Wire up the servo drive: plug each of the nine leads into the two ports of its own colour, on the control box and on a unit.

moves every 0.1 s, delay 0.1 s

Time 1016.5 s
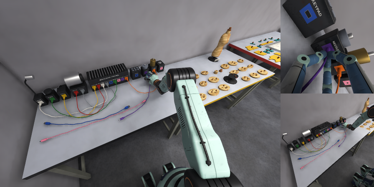C548 R518655452459519589572447544003t500490648i507504646m491505647e544576343

R499502505t500508495i500499501m508494495
R499503506t500510495i500500502m510494496
R498503506
R497503506t500503500i500501501m502499501
R496503506t500506499i500502500m503499500
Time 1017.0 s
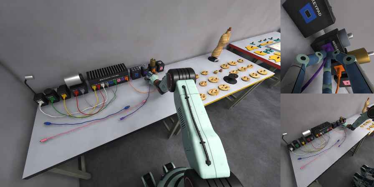C548 R518655453459518589572447544002t500489647i507503646m492504647e544576343

R496502506t500508498i501503501m504498500
R496501506t500511496i501504501m506497498
R496501507t500511495i501503502m507495496
Rt500511493m508493493
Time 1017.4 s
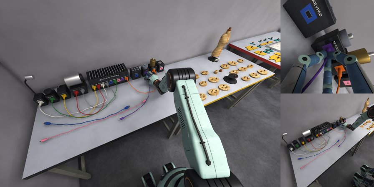C548 R518656452459519589572447544003t500491648i507505646m492506649e544576343

hold
hold
R498501507t500500499i501498501m502496499
R498501506i501497502m504494498
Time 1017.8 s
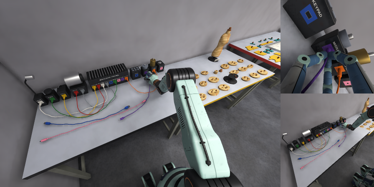C548 R518656452459518589572447544003t500492647i506505646m491507647e543576343

R498501504t500501500i502496503m506492498
R499502502t500505499m509492497
R499502500t500509498i503499503m510492495
R499502500t500512496i503502502m511493493
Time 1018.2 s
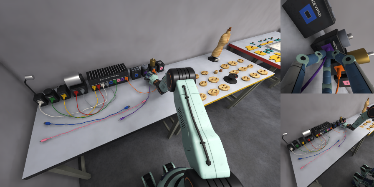C548 R518655452459518589572447544003t500488648i507502647m491504648e544575343

R499502500
hold
hold
hold
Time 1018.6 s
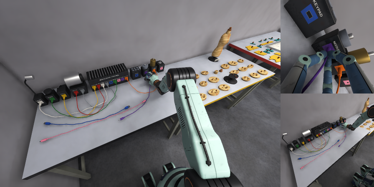C548 R518656451459518589572447544003t500491648i508504648m493506648e544575342

Rt500487499i509505500m490505500
Rt500489498m491505500
R500500500t500489497i509505499m491505499
Rt500493500i509505500m494504500
Rt500499501i505503500m498501500
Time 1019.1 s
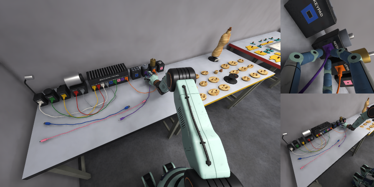C548 R523659450460519590572447544022t500480646i516509647m484510647e547579340

Rt500502501i503502500m500499500
hold
hold
hold
R501496499
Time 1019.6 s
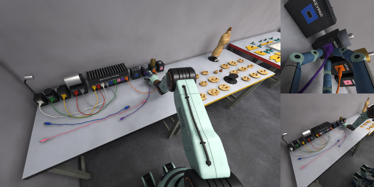C548 R518656451459519589572447544025t500480647i520511647m483510647e544575342

R502491497
R504482494499501500500
R505475490499502500500
R506473482499507502500
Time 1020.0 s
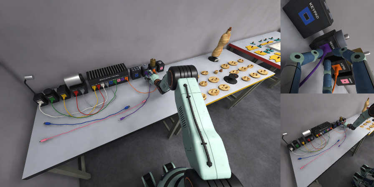C548 R524655448460519590573447544025t500481647i520511647m484510647e548574339

R504476474498512505500
R496482466497514505500
R489488461497514504500
R482493459497514504500
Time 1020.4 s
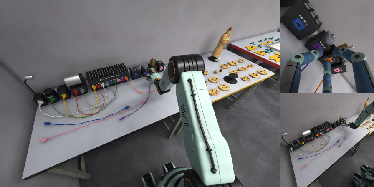C548 R521641439472520594581452534025t500481647i520511647m484510647e540555334

R478496461497514503500
R477498462498514501500
R477499462498514500500
R477501464498514500500
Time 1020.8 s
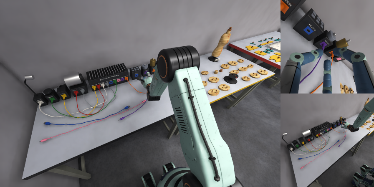C548 R513639422491523597588457519025t500481647i520511647m484510647e528546326

R477503466498515499500
R478504468497515499500
R478506469497515499500
R477508470497515498500
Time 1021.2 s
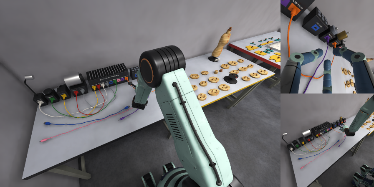C548 R504640406511526596590457501025t500481647i520511647m484510647e514543318

R476509470497515499500
R475509469496516500500
R476509470496517501500
R477508472496517502500
